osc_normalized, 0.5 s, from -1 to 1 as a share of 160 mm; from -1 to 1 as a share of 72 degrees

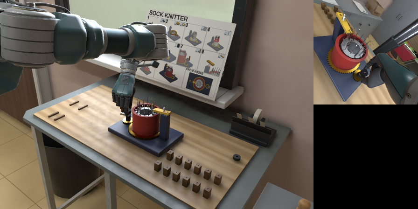R 505 -98 86, 1 0 -100, -96 -27 -1, 11, tips 16 29 125, 16 65 126, 6 45 70, -10 42 62, -21 41 57. Base. Camera -298 -619 636, 79 39 -48, 46 -89 4

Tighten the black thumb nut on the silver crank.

[0.000, 0.000, 0.000, 0.000, 0.000, 0.000, 0.80, -0.107, 0.022, -0.002, 0.099, -0.020, -0.001, 0.000, 0.000, 0.000, 0.000, 0.000, 0.000, 0.000, 0.000, 0.000, 0.000, 0.000, 0.000]
